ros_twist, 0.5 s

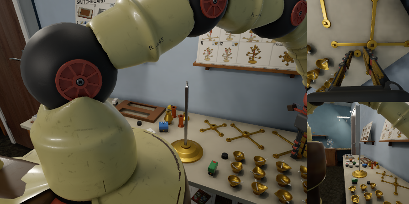R 567 -550 22, 0 0 -100, 61 -80 0, 38. Base. Camera -201 -203 593, 85 28 -45, 29 -96 -5

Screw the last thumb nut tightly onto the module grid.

twist: {linear: {x: -0.001, y: 0.000, z: 0.000}, angular: {x: 0.00, y: 0.00, z: 0.00}}
gripper: {position: 0.015}
cmd_vel: {linear: {x: 0.000, y: 0.000}, angular: {z: 0.000}}
